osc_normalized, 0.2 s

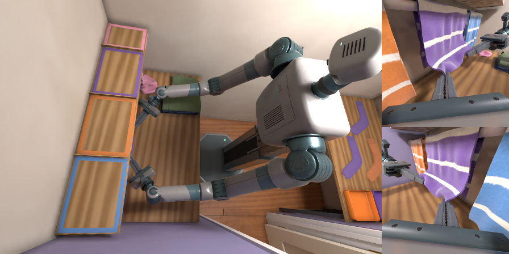R 736 -41 135, 55 74 -39, 76 -64 -14, 3. L 735 155 135, 56 -73 -39, -75 -64 13, 3. Base. Camera 577 339 1202, -16 -35 -92, -98 -1 17

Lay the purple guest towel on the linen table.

[-0.165, -0.017, 0.133, 0.113, 0.099, -0.026, 0.97, -0.170, 0.005, 0.128, -0.117, 0.095, 0.039, 0.97, 0.000, 0.000, 0.000]
